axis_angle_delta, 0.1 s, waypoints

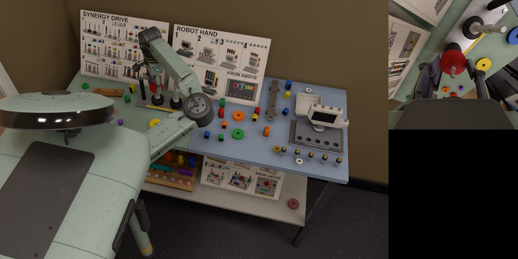R 722 5 116, 0 0 -100, -77 -64 0, 56. Base. Camera -272 -419 1175, 60 15 -79, 25 -97 0

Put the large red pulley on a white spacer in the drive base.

position: 0.0 0.0 -3.2; rotation: -0.19 -0.38 0.91 0.8; gripper: 4.7
base: 0.0 0.0 0.0
